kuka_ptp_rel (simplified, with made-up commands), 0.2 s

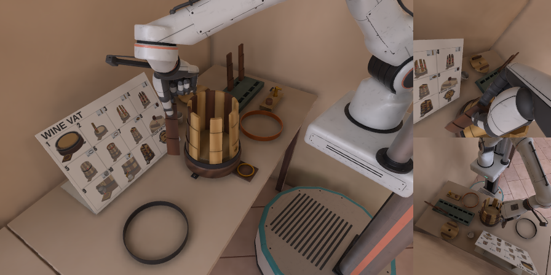R joints -60 39 72 -65 102 88, 484 479 1038, 0 2 -100, 62 -79 -1, 0, tips 22 50 176, 24 77 179, 9 64 89, -14 61 79, -31 59 72. Torso joints 574. Camera -69 865 1533, 53 -51 -68, -69 -72 0

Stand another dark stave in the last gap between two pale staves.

PTP_REL {A1 -2.23, A2 -0.76, A3 1.33, A4 0.40, A5 4.07, A6 4.11}
GRIP(0.2)
